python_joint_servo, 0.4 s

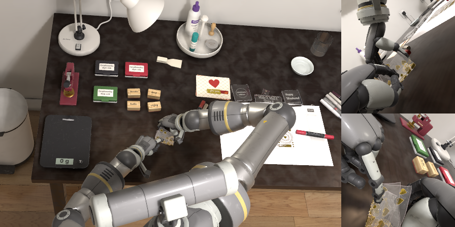R joints 1 93 -14 114 43 -28 49, 520 -422 773, -5 -4 -100, 100 8 -6, 50, tips 13 6 104, 18 67 105, 3 70 105, -11 70 102, -23 72 92. L joints 80 -9 -94 70 52 -21 7, 517 -333 761, 6 -37 -93, -16 91 -38, 0, tips 27 -66 80, 24 -92 102, 5 -33 54, -8 -32 50, -18 -32 46. Torso joints 166. Camera -20 426 2360, 31 -48 -82, -72 -68 12
right.servo_j([0.013, 1.630, -0.242, 1.987, 0.749, -0.484, 0.858])
right.gripper.move(0.050)
right.move_thumb(0.013, 0.006, 0.104)
right.move_index(0.018, 0.067, 0.105)
right.move_middle(0.003, 0.070, 0.105)
right.move_ring(-0.011, 0.070, 0.102)
right.move_little(-0.023, 0.072, 0.092)
left.servo_j([1.404, -0.149, -1.643, 1.222, 0.906, -0.374, 0.115])
left.gripper.move(0.000)
left.move_thumb(0.027, -0.066, 0.080)
left.move_index(0.024, -0.092, 0.102)
left.move_middle(0.005, -0.033, 0.054)
left.move_ring(-0.008, -0.032, 0.050)
left.move_little(-0.018, -0.032, 0.046)
torso.move(0.166)

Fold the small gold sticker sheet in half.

right.servo_j([0.000, 1.644, -0.238, 1.986, 0.810, -0.492, 0.813])
right.gripper.move(0.063)
right.move_thumb(0.013, 0.004, 0.104)
right.move_index(0.017, 0.080, 0.105)
right.move_middle(0.003, 0.075, 0.105)
right.move_ring(-0.011, 0.075, 0.102)
right.move_little(-0.023, 0.075, 0.092)
left.servo_j([1.406, -0.152, -1.645, 1.217, 0.911, -0.372, 0.113])
left.move_thumb(0.027, -0.066, 0.079)
left.move_middle(0.004, -0.033, 0.054)
left.move_ring(-0.008, -0.032, 0.049)
left.move_little(-0.019, -0.031, 0.046)
